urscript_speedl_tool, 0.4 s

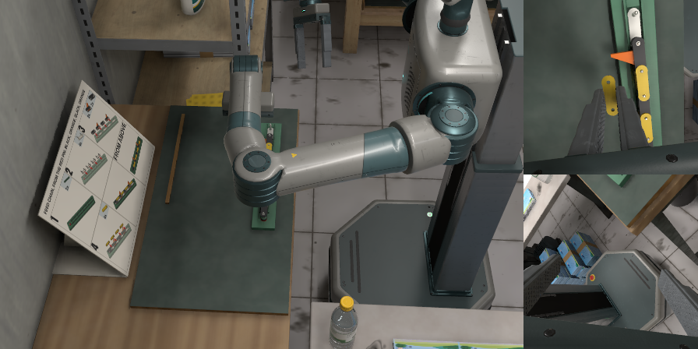R 110 1391 1482, 5 73 -68, -48 61 63, 128. L -72 1407 1206, 0 100 0, 100 0 -7, 15. Base. Camera 1496, -2 79 61, 100 3 0

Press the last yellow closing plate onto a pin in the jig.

speedl(in_tool([0.000, 0.000, 0.000, 0.00, 0.00, 0.00]), a=5) # right
rq_move(0) # right
speedl(in_tool([0.132, 0.076, 0.013, 0.00, 0.00, 0.02]), a=5) # left
rq_move(255) # left
set_base([0.000, 0.000, 0.000])
